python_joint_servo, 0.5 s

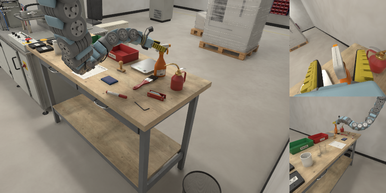R joints -8 6 -19 25 -75 -19 32, 762 43 1107, 81 -45 -37, -48 -88 0, 92. Torso joints 405. Base. Camera -234 -748 1555, 61 57 -55, 70 -72 3
arm.servo_j([-0.148, 0.105, -0.333, 0.442, -1.300, -0.328, 0.555])
arm.gripper.move(0.092)
torso.move(0.405)
base.move(0.000, 0.000, 0.000)

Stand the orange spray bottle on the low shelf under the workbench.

arm.servo_j([-0.145, 0.105, -0.333, 0.441, -1.297, -0.327, 0.557])
arm.gripper.move(0.052)
